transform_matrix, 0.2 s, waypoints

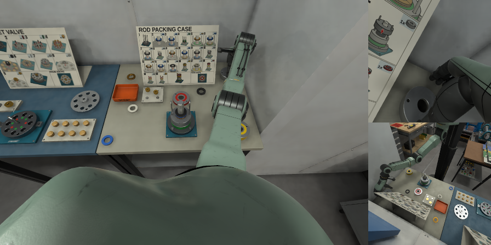R 873 255 65, 0 0 -100, 93 38 0, 114, tips 20 -10 148, 27 123 150, 5 123 150, -16 123 145. Base. Head 34 58. Camera 87 39 684, 44 30 -85, 56 -83 0
matrix: -0.375 0.927 -0.003 0.873 0.927 0.375 0.002 0.255 0.003 -0.001 -1.000 0.065; gripper: 0.114; thumb: 0.020 -0.010 0.148; index: 0.027 0.123 0.150; middle: 0.005 0.123 0.150; ring: -0.016 0.123 0.145
base: 0.000 0.000 0.000
head: 0.598 1.010

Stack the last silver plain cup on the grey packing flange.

matrix: -0.376 0.927 -0.002 0.873 0.927 0.376 0.002 0.255 0.003 -0.001 -1.000 0.061; index: 0.027 0.122 0.150
head: 0.596 1.010
